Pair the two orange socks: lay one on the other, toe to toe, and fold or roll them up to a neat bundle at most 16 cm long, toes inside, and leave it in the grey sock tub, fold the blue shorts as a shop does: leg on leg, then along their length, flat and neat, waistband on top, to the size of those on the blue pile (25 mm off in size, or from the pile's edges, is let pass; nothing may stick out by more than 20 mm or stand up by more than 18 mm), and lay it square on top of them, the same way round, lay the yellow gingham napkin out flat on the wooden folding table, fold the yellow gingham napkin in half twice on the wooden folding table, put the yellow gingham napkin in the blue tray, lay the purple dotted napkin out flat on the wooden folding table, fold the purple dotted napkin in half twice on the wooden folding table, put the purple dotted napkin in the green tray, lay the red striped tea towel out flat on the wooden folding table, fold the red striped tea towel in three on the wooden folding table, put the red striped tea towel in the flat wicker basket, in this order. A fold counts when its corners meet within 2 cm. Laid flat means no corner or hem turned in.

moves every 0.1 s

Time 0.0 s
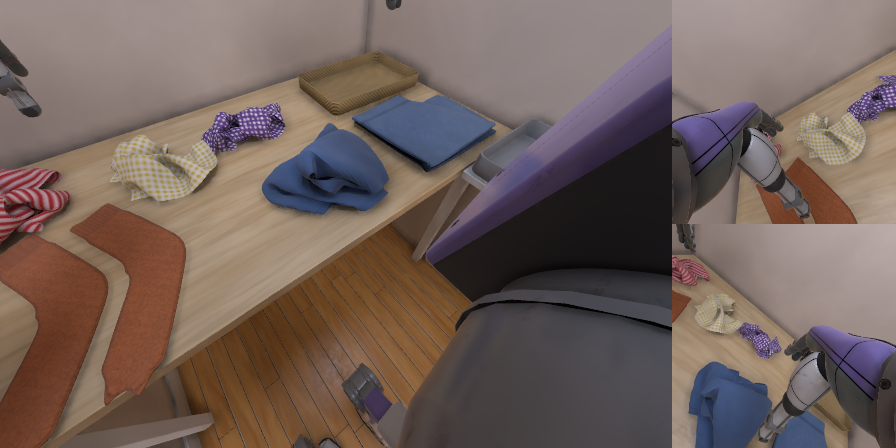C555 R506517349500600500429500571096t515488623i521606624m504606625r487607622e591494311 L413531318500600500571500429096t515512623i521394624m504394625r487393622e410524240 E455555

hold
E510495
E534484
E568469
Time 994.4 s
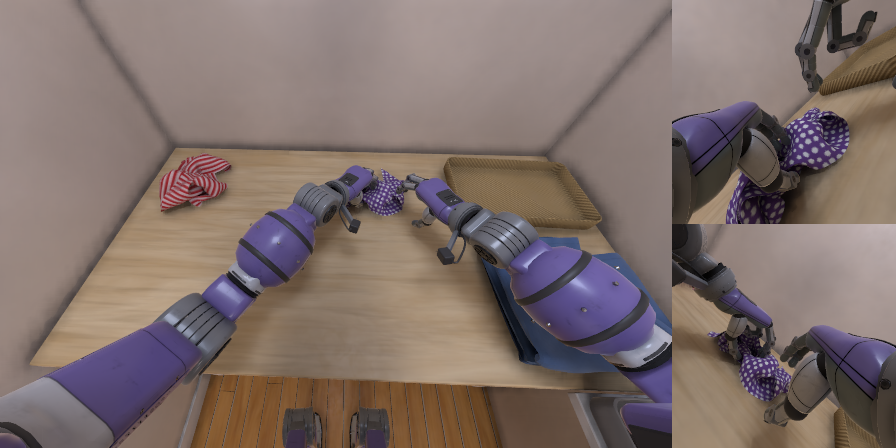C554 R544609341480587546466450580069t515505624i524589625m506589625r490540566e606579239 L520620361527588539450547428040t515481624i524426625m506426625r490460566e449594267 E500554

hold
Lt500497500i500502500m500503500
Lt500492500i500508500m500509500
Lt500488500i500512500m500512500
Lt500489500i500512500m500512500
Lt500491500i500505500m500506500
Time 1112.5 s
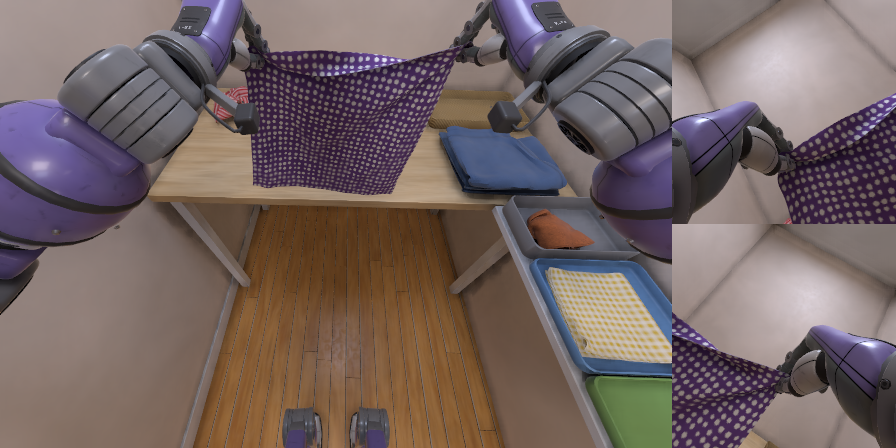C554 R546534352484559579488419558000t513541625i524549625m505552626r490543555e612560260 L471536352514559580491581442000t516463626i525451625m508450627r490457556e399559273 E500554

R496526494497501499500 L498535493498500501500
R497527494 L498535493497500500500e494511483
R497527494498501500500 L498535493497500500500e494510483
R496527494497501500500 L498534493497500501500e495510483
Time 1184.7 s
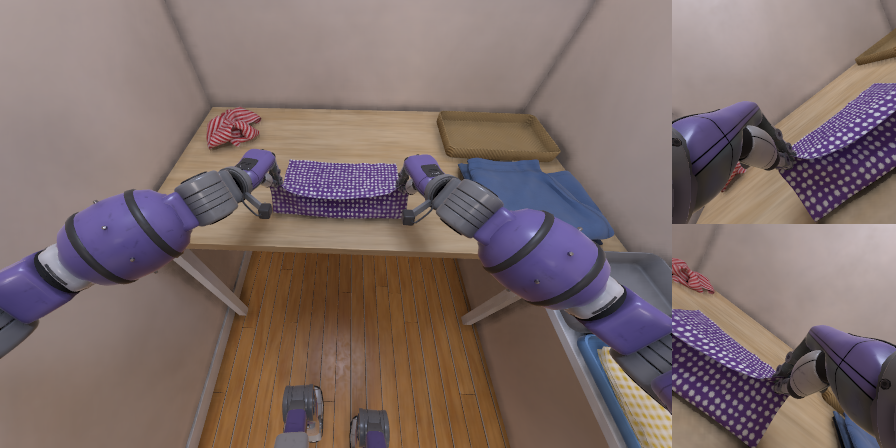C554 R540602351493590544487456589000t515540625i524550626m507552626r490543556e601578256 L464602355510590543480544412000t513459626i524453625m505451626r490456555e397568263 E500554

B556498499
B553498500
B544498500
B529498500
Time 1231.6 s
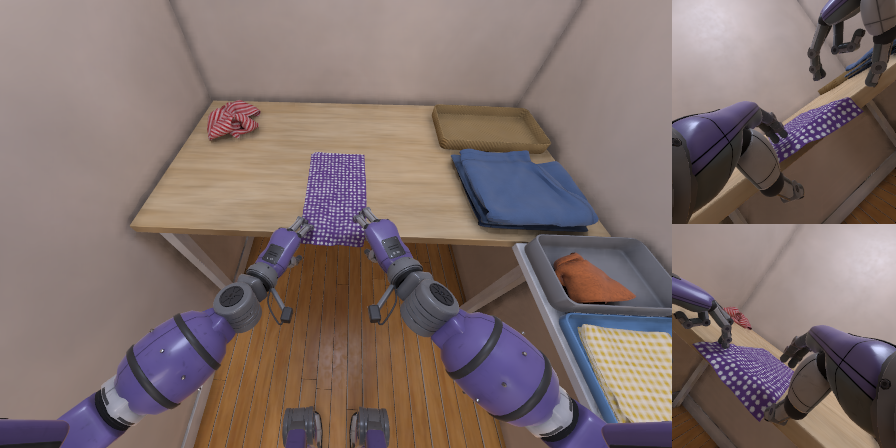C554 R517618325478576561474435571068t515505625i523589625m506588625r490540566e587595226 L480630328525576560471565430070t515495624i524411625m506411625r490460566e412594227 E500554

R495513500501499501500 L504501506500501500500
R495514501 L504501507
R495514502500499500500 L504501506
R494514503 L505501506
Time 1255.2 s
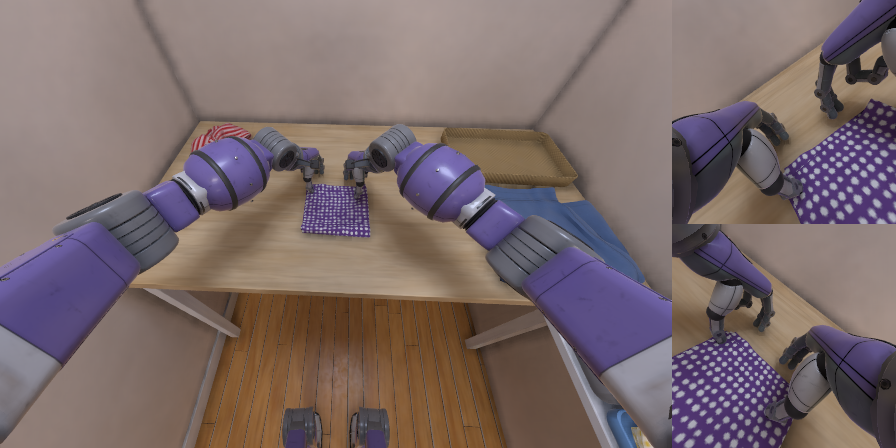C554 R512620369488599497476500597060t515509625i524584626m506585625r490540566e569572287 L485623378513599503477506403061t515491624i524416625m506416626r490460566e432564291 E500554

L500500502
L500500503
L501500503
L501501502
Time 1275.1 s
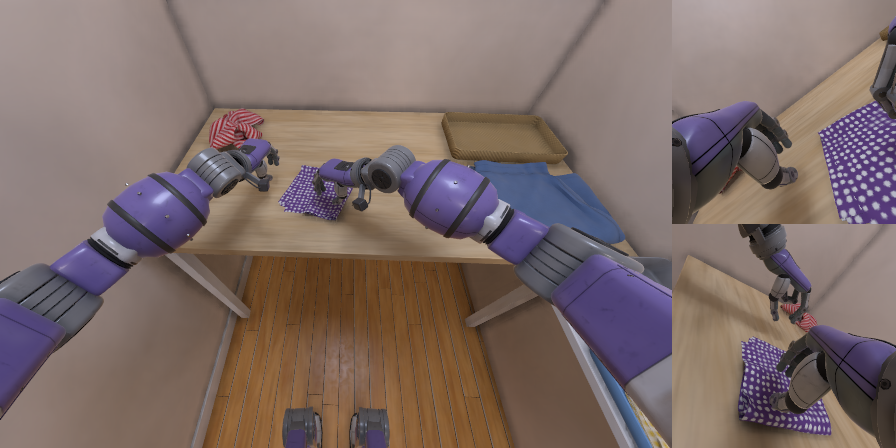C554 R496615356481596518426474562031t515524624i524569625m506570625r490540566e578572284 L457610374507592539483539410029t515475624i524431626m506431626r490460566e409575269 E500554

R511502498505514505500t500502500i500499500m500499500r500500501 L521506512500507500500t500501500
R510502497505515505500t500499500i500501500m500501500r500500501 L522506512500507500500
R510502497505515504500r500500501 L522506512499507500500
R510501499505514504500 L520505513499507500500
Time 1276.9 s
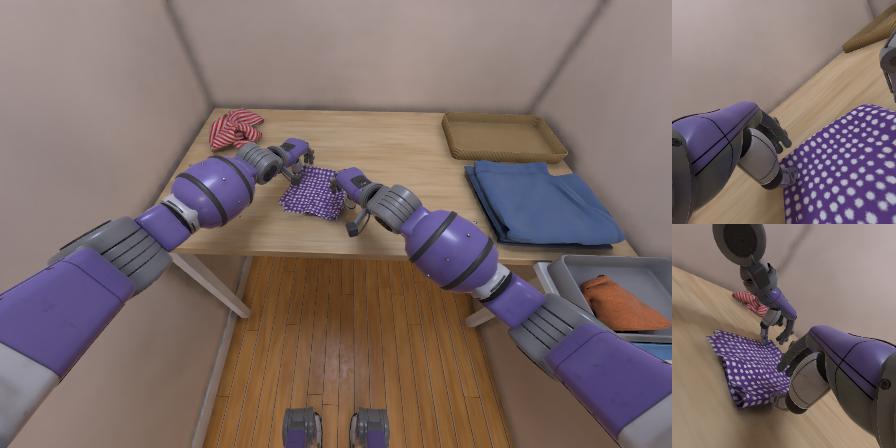C554 R503616355480591537457458580030t515525624i523569625m506570625r490540566e578588265 L477620388514593535466538414030t515476624i524431626m506431626r490460566e428571285 E500554

L500505501
L501504502
L501502503
L501500504
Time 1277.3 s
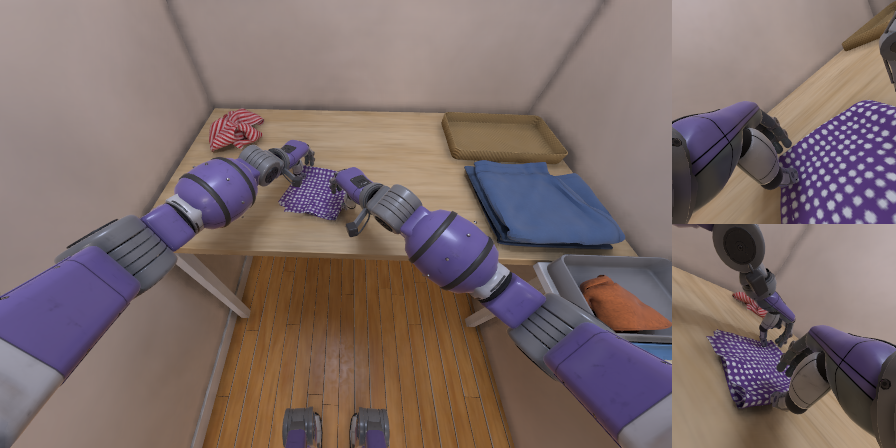C554 R503616355480591537457458580030t515525624i523569625m506570625r490540566e578588265 L477622389514593535466538414030t515476624i524431626m506431626r490460566e430571286 E500554

L501500504
L501500504
L501500504
L501500504
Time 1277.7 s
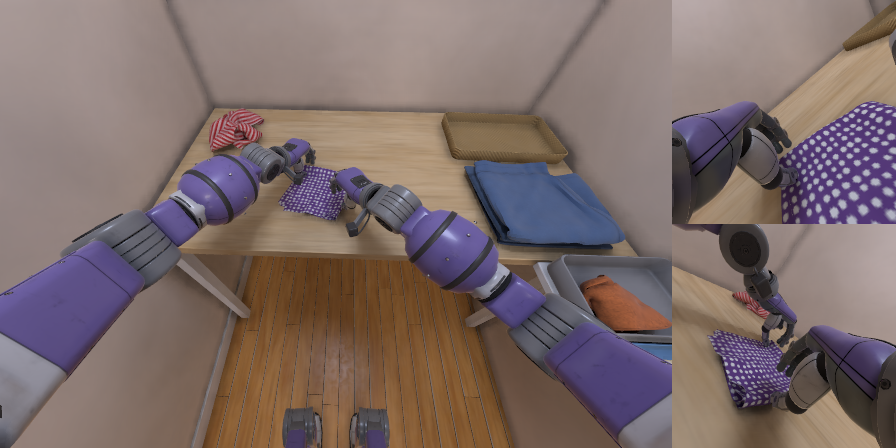C554 R503616355480591537457458580030t515525624i523569625m506570625r490540566e578588265 L478622391514593535466537414030t515476624i524431626m506431626r490460566e431570288 E500554

L501500503
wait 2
L500500500
hold
L500500502
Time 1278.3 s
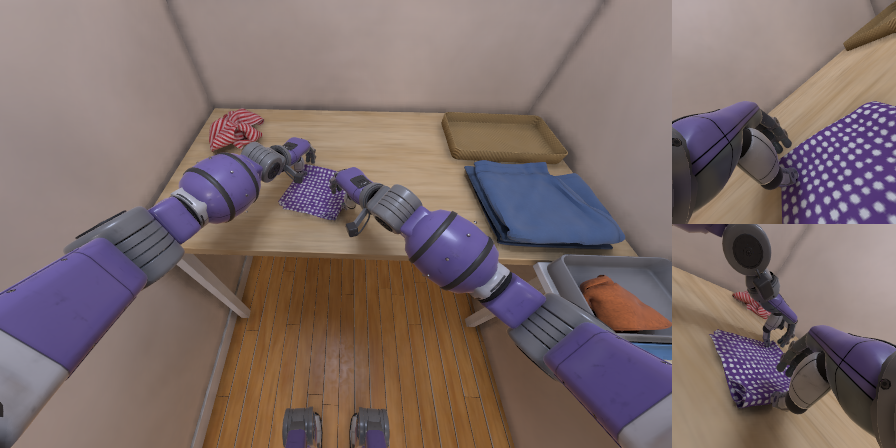C554 R503616355480591537457458580030t515525624i523569625m506570625r490540566e578588265 L478622391514593535466538414030t515476624i524431626m506431626r490460566e432569288 E500554

L500500504
L501500505
L500500504
L501500504
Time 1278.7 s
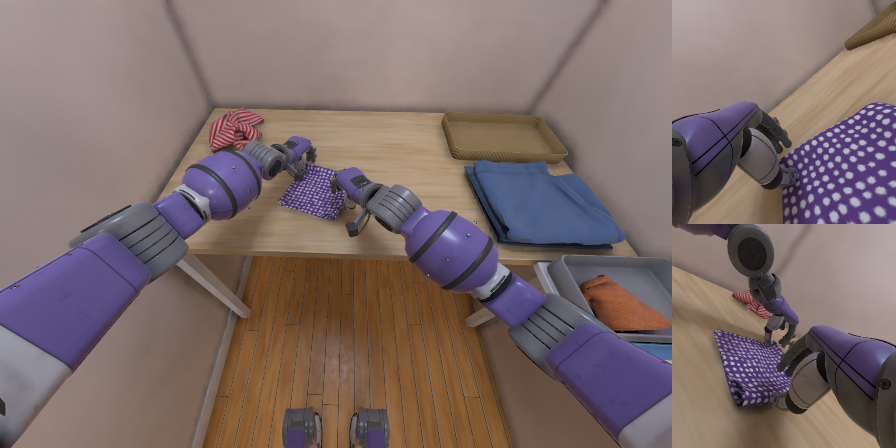C554 R503616355480591537457458580030t515525624i523569625m506570625r490540566e578588265 L478622393514593535466537414030t515476624i524431626m506431626r490460566e434568290 E500554

L501500505
L501500505
L501500504
L501500504
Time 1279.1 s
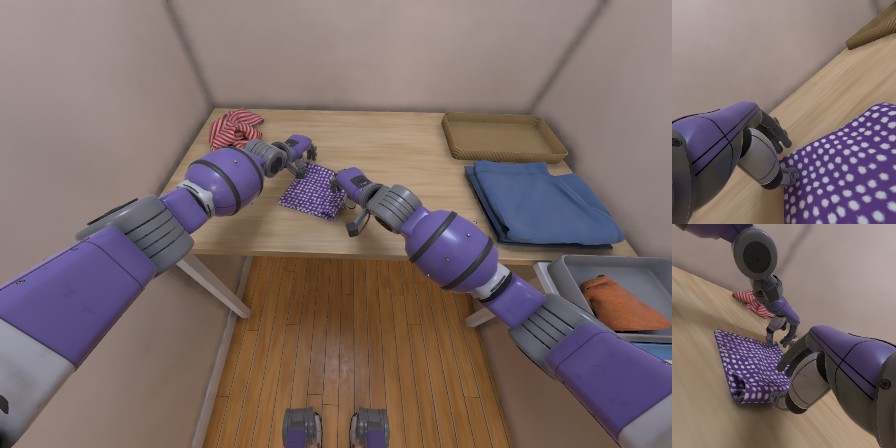C554 R503616355480591537457458580030t515525624i523569625m506570625r490540566e578588265 L479622395514593535466537414030t515476624i524431626m506431626r490460566e436567291 E500554

L501500504
L500500503
hold
hold
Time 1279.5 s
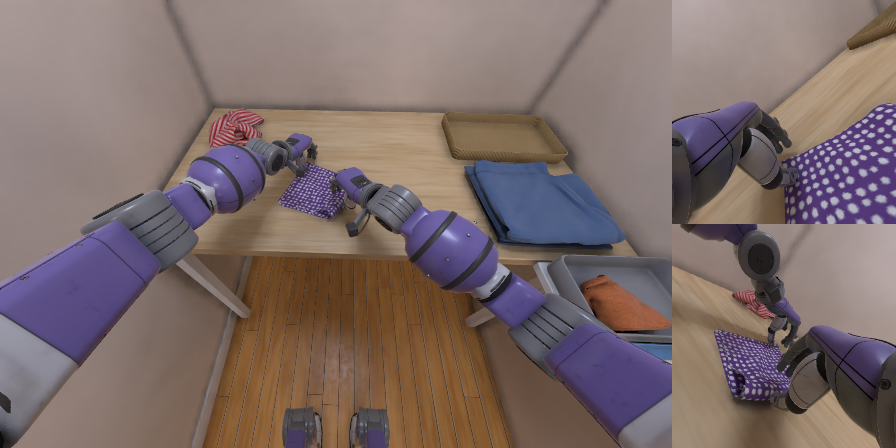C554 R503616355480591537457458580030t515525624i523569625m506570625r490540566e578588265 L479622396514593535466538414030t515476624i524431626m506431626r490460566e438566292 E500554

L500500500
hold
L500496500
L500492500
L500489500
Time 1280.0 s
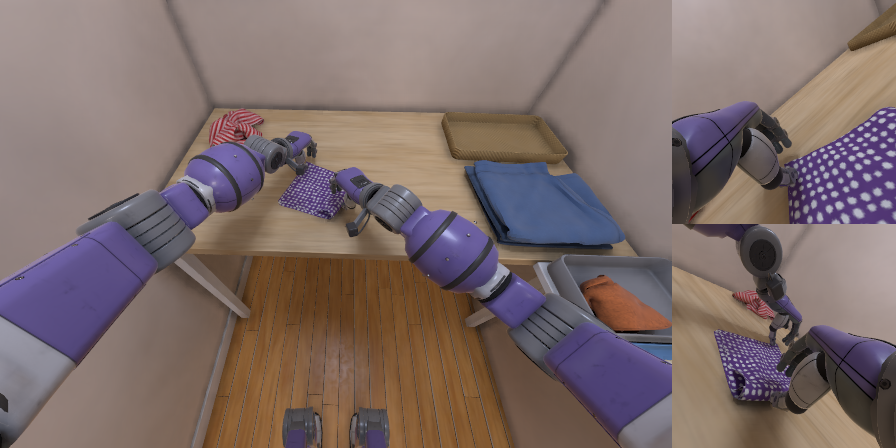C554 R503616355480591537457458580030t515525624i523569625m506570625r490540566e578588265 L479620396514593535466538414030t515476624i524431626m506431626r490460566e437565292 E500554

L500489500
L500493500
hold
hold
hold
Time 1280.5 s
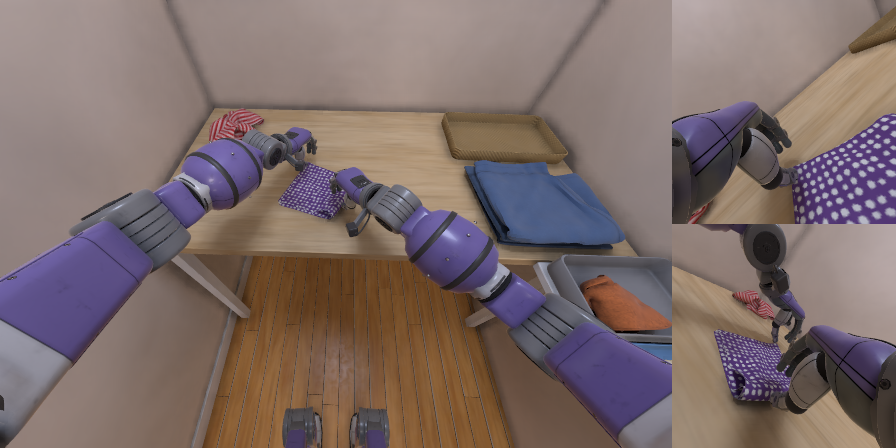C554 R503616355480591537457458580030t515525624i523569625m506570625r490540566e578588265 L479617396514593535466538414030t515476624i524431626m506431626r490460566e435565292 E500554

R498499501 L497499495500501500500e489499498
R495499502500501500500 L495498489501503500500
R492498503500503500500 L491497482501504499500
R490497504500504500500 L489496477501505499500
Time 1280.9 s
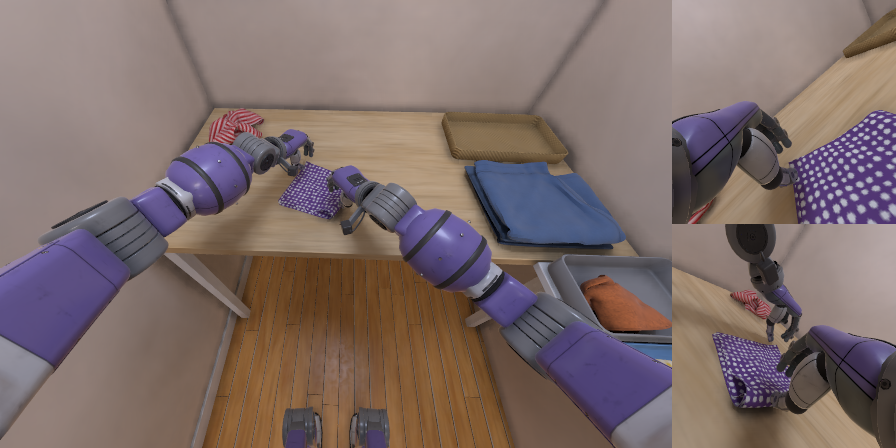C554 R501615356481591538459458581030t515525624i523569625m506570625r490540566e575589266 L476616390516592536463539416030t515476624i524431626m506431626r490460566e428566289 E500554

R489498504500503500500e487501505 L488497475501505499500
R488499505500503500500 L489498475501505499500
R487500507500503501500 L491500475501506498500
R485502509499503502500 L492503474500506497500
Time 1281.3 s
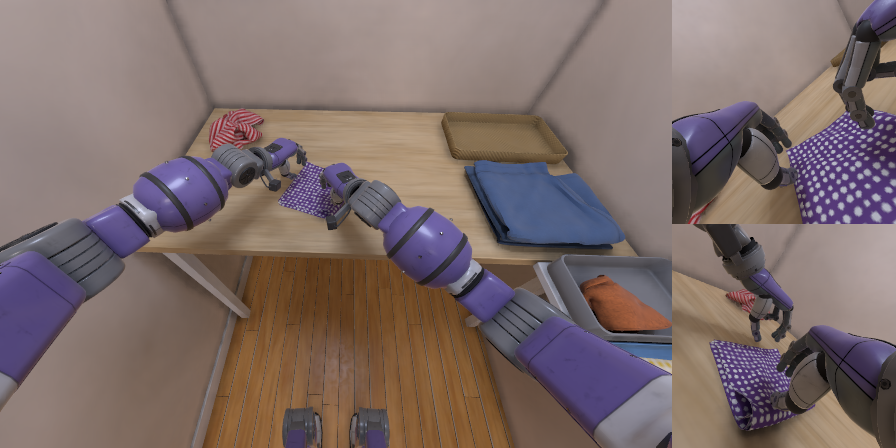C554 R496615359482591538463458583030t515525624i523569625m506570625r490540566e569590268 L472615380520591536457541420030t515476624i524431626m506431626r490460566e415567282 E500554

R483503510499502502500 L492506475499506497500
R483503510499502502500 L493508476499507497500
R486503509 L495507480499506498500
R489502506500501501500 L497504486500504498500
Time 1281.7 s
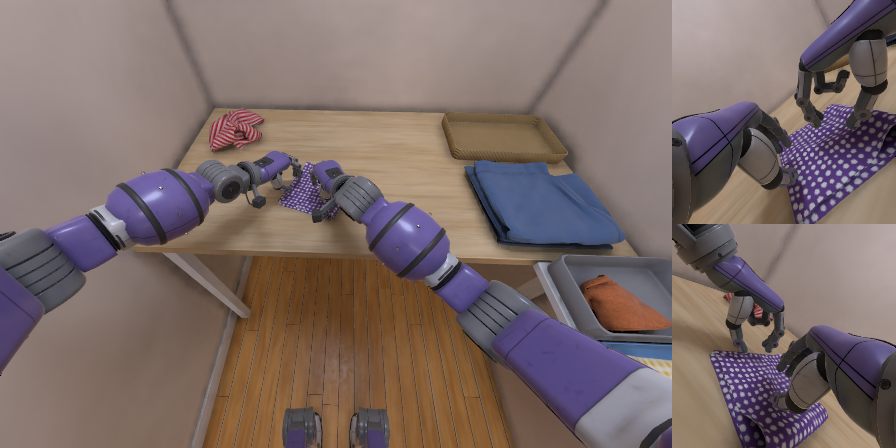C554 R489617363480591537466458584030t515525624i523569625m506570625r490540566e561590271 L470618370526591533452542423030t515476624i524431626m506431626r490460566e407565277 E500554

R494501503 L499502492
R499500501500500501500
R500500500
hold
hold
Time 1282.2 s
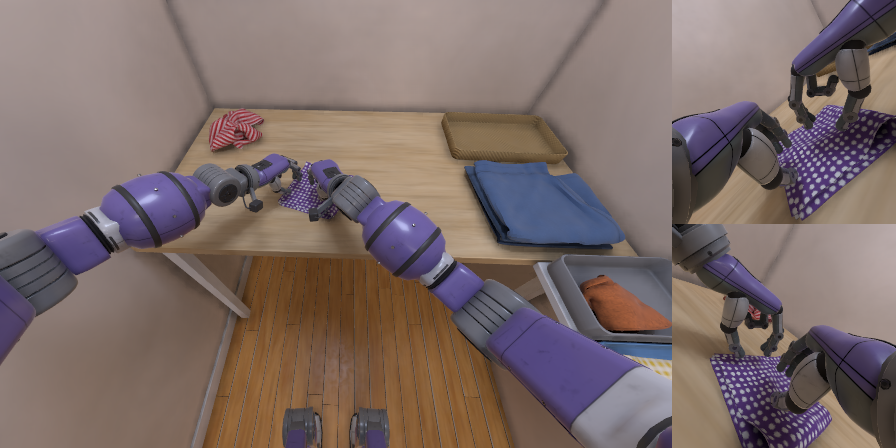C554 R488617363479590537467458584030t515525624i523569625m506570625r490540566e559590271 L469619369527590533451543424030t515476624i524431626m506431626r490460566e405564276 E500554

hold
R500503500 L500504500
R499507501 L500507500
R498509501 L500509500
R498507501 L500509500
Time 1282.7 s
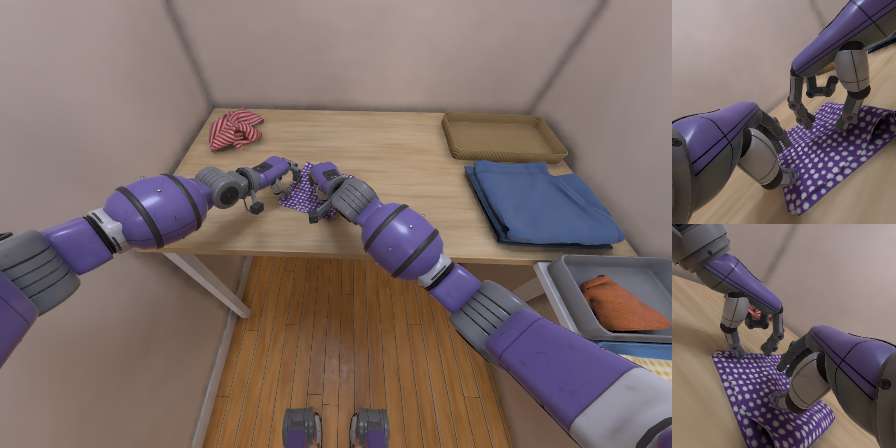C554 R488619363479590537467458584030t515525624i523569625m506570625r490540566e558591271 L469621369527590533451543424030t515476624i524431626m506431626r490460566e406565276 E500554

R498506500 L501506500
R499506499 L500504500
R499505497 L500504500
R499504497
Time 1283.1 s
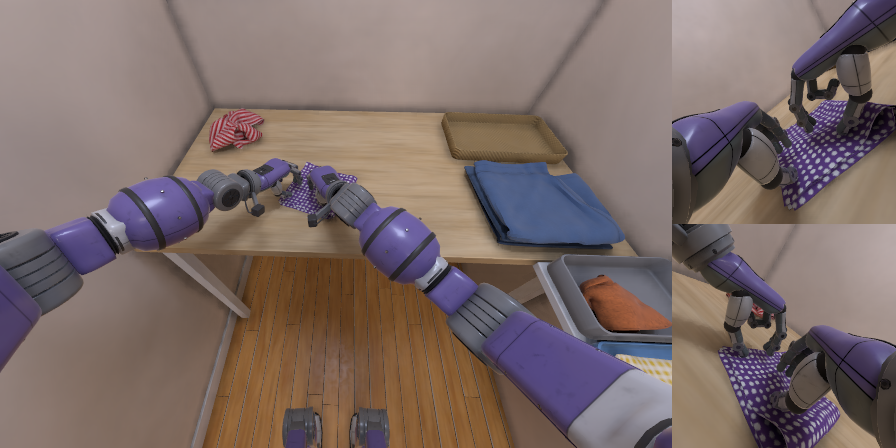C554 R487622363480590537467458584030t515525624i523569625m506570625r490540566e557591270 L469622369527590533451543424029t515474624i524431626m506431626r490460566e406565277 E500554

R499504497 Lt500502501
R499504497 Lt500503501
R499504498
Rt501497501 Lt500504501
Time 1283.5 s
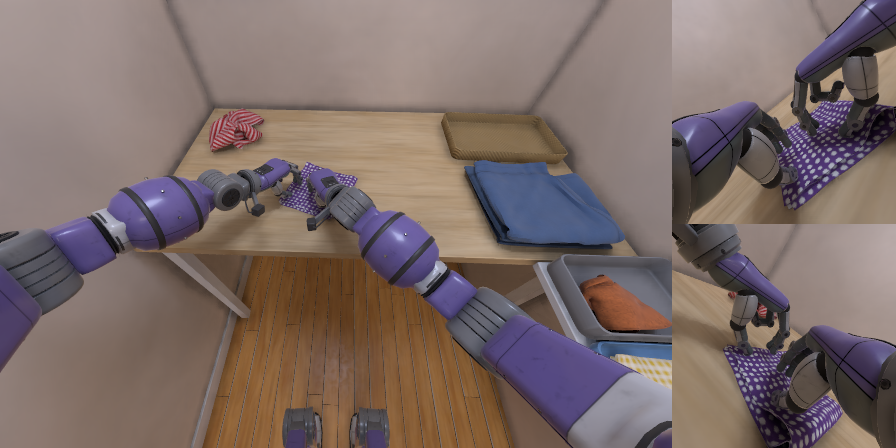C554 R486623362479590538467457584027t514527623i523569625m506570625r490540566e557592269 L469622369527590533451543424028t515474624i524431626m506431626r490460566e406565277 E500554

hold
Rt502495501 Lt500504501
R500502499 L501504498t500505501
R501503494t502494501 L501504493
R502503489500499500500t502493502 L501504487499499500500
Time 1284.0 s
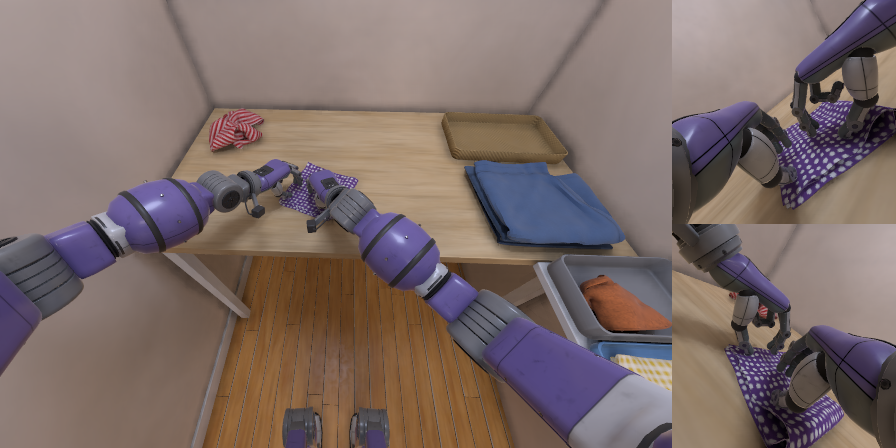C554 R487623360479590537467457584027t515528623i523569625m506570625r490540566e557593268 L470622368527590533451543424028t514473624i524431626m506431626r490460566e406566275 E500554

R503502487 L501504483500498500500t501506501
R503502486501499500500t501492502 L501504482t501507501
R503503486501498500500t501492501 L501504482500499500500t501508501
R503504486t500492501e511503492 L501503482500498500500
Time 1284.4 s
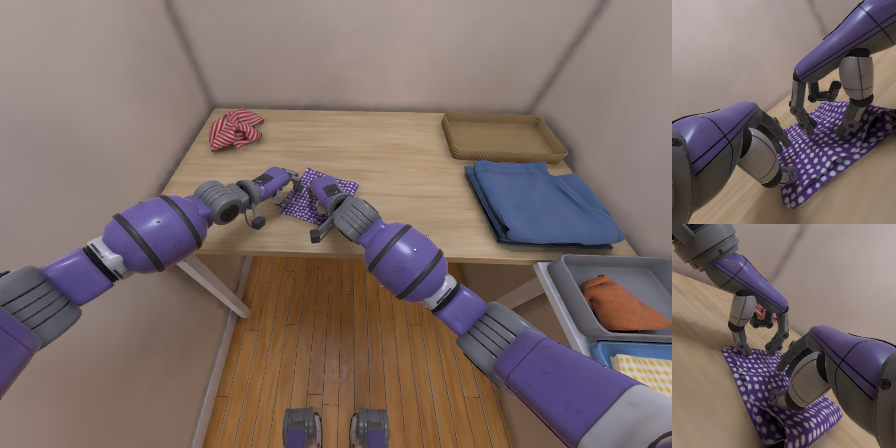C554 R488622354478590538465456583027t516527624i523569625m506570625r490540566e561594264 L470622361527590534453543423028t514473624i524431626m506431626r490460566e405572268 E500554

R503503485500499500500t500491501 L501503482t502509501
R503503485500499500500 L501503483500498499500t502509501
R503503486500498500500t499490501 L501504483t502509501
R503503486 L501504483500499500500
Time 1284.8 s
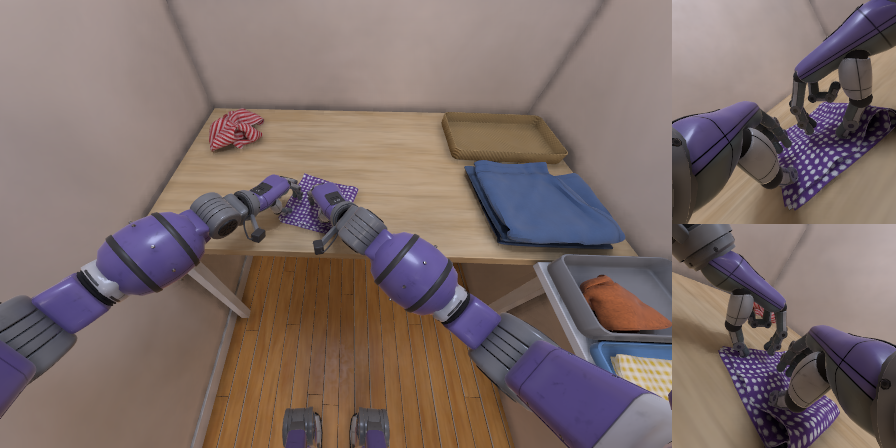C554 R489622348477589538463455582029t516525624i523569625m506570625r490540566e565596260 L471622354527590536455544422029t515475624i524431626m506431626r490460566e403577260 E500554

R503504486500499500500 L501504483500499500500t501509501
R503504487500499500500t499491501 L501504484500498500500t501509501
R502504492 L501504489
Rt499490501
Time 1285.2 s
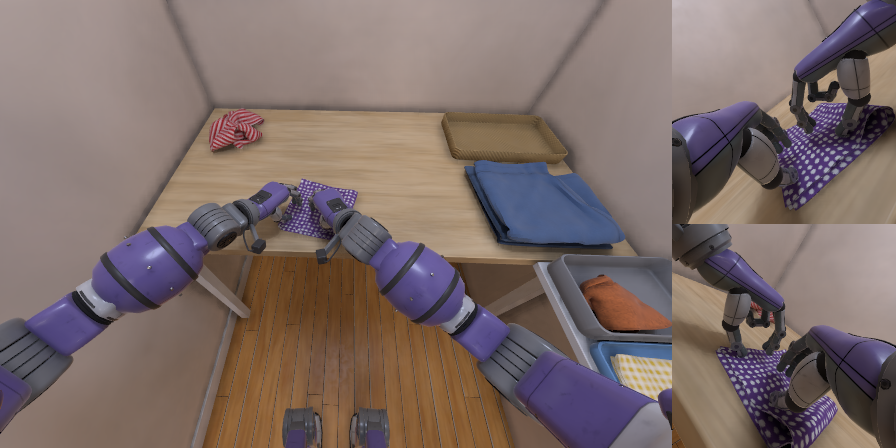C554 R489622344476589539462455581029t515525624i523569625m506570625r490540566e567597257 L471622349526589537457545422030t515475624i524431626m506431626r490460566e403580254 E500554

L500504499500500500500t501509501
Rt499490501
hold
R501504499 L500504498
R502504494t499490501 L500504493
R503504489500499500500 L501504487500499500500
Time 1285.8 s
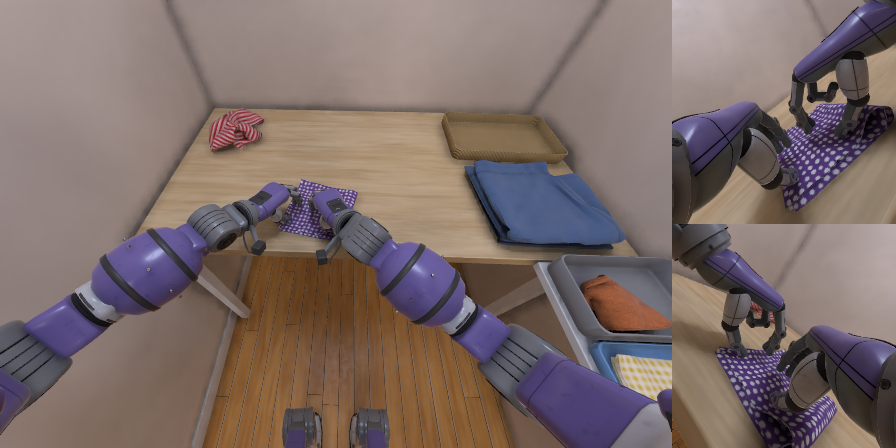C554 R490622343476589539462455581029t515525624i523569625m506570625r490540566e567597256 L472622348526589537457545422030t515476624i524431626m506431626r490460566e403581253 E500554

R503504487500498500500t499490501 L502504484
R502504487 L502504484500498500500
R502504488500499500500 L501504485
R503504487500499500500 L501504485500499499500
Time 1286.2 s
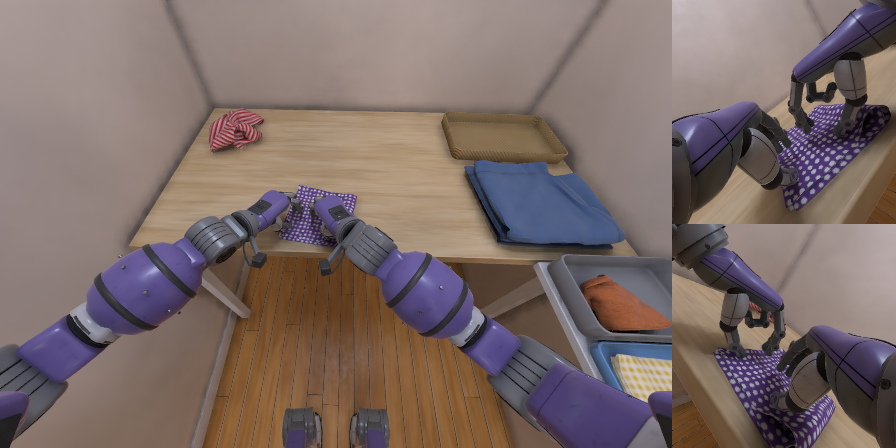C554 R490622338475589539461454580030t514524624i523569625m506570625r490540566e570597253 L472622341526589538458546421030t515476624i524431626m506431626r490460566e403584246 E500554

R503504487500499500500 L501504485500499500500
R503504487500499500500 L502505484500498500500
R502504487500499500500 L502504484t501509502
R502504487500499499500 L501504484500499500500
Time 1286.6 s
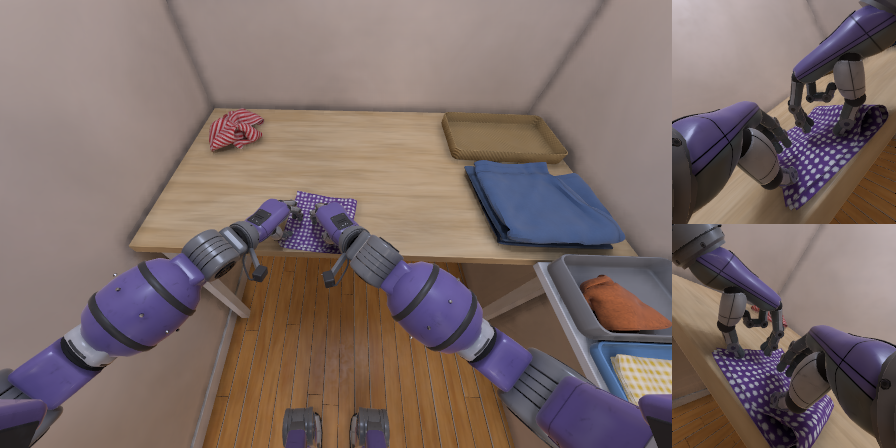C554 R491622333474588539460453579030t514524624i523569625m506570625r490540566e573598248 L473622335526588539460546421030t515475624i524431626m506431626r490460566e403586240 E500554

R502503487500499499500t500490501 L500505484500499500500
R502503487500499500500 L501505484
R503504487500499500500t501491501 L501504484500498500500
R503504489500499500500 L501504485t501511501
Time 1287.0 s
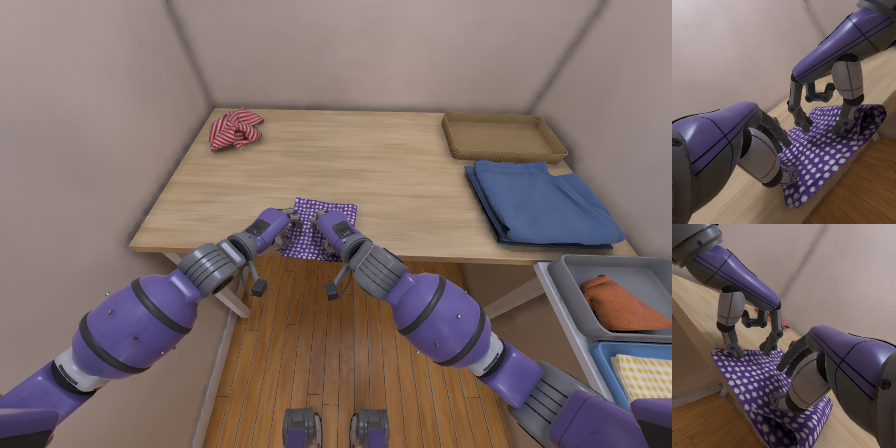C554 R492622328473588539459453578031t514523624i523569625m506570625r490540566e575598244 L474622329525588540461547421029t515474625i524431626m506431626r490460566e404587233 E500554

R502504493500499500500 L500504490
L500504496
R500504499 Lt501511501
Rt501492501
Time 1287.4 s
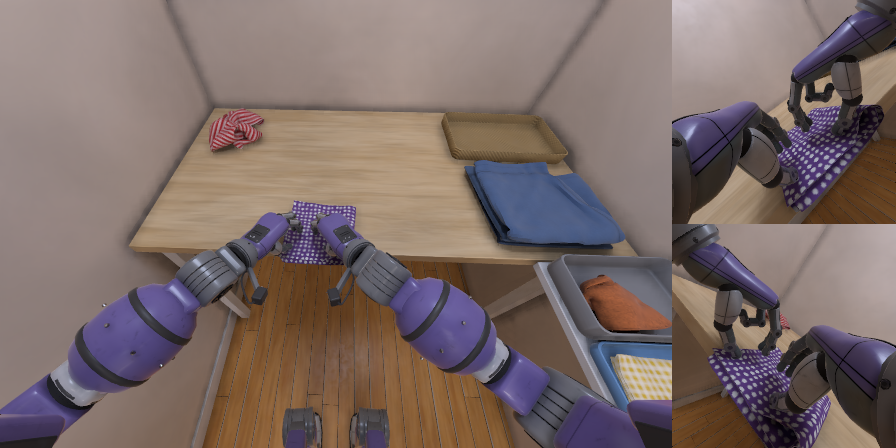C554 R492622326473588539458453577031t515523624i523569625m506570625r490540566e576598243 L474622327525588540462547421030t515476625i524431626m506431626r490460566e404588231 E500554

hold
R500503500
R500499500t501493501 L499501499
R500494499e504498504 L500498499t501511500
R500490499 L500495500t500509500
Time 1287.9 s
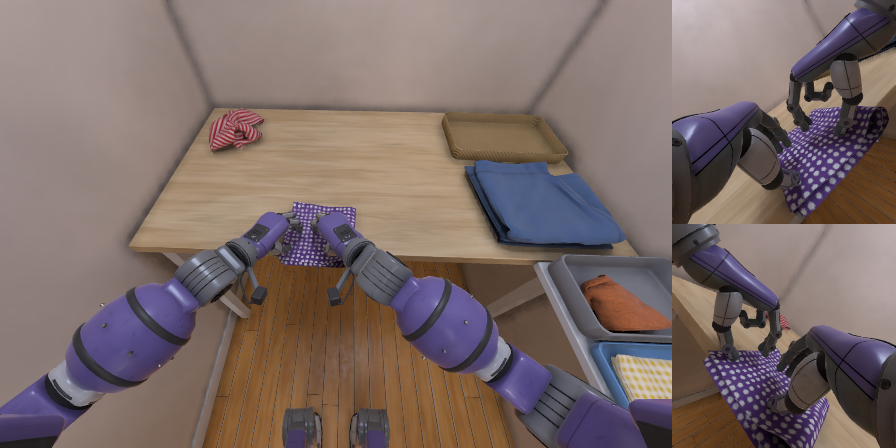C554 R493620325473588539458453578037t516518625i523569625m506570625r490540566e576598244 L474621326525588540462547420036t516481625i524431626m506431626r490460566e404587231 E500554

R500489500t500501500 L500493500
R500493500t499506499 Lt499501500
Rt499507499 Lt499493500
Lt500491500
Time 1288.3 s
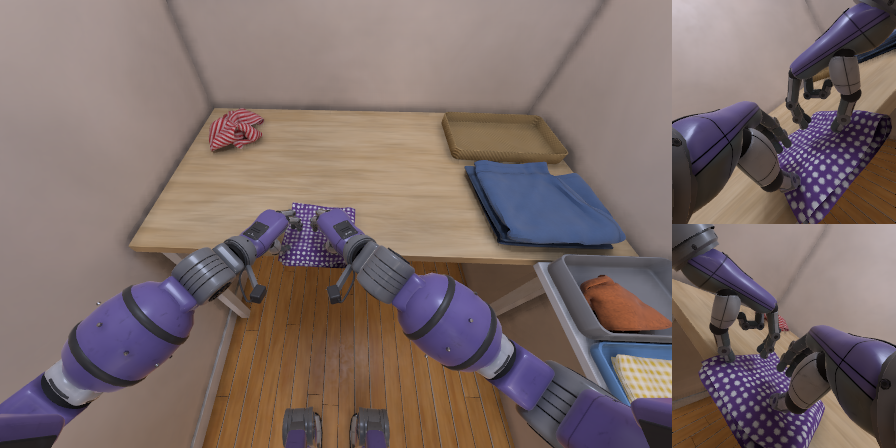C554 R493617325473588539458453578031t515523624i523569625m506570625r490540566e577597245 L474619326525588540462547420036t515481625i524431626m506431626r490460566e403587231 E500554

hold
hold
hold
hold
R501497497502501501500t500498500i500503500m500502500 L500497496502499499500i500499500m500499500
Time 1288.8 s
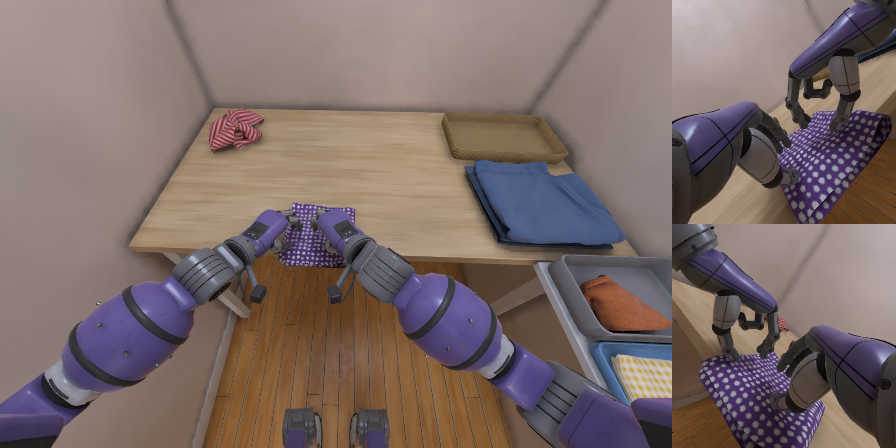C554 R493617325473588539458453577030t515524624i523569625m506570625r490540566e577597245 L474619326525588540462547420031t515476625i524430626m506431626r490460566e403587231 E500554

R503493492504502502500t500492500i500508500m500508500 L500493492504498498500t500506500i500494500m500493500
R505490485507502503500t500487500i500513500m500513500 L502490487507498497500t500512500i500488500m500488500
R507490482509503503500t500484500i500516500m500516500 L502489484510497497500t500516500i500485500m500484500
R505494480510503504500t500483500i500517500m500517500 L502494482510497497500t500517500i500483500m500483500
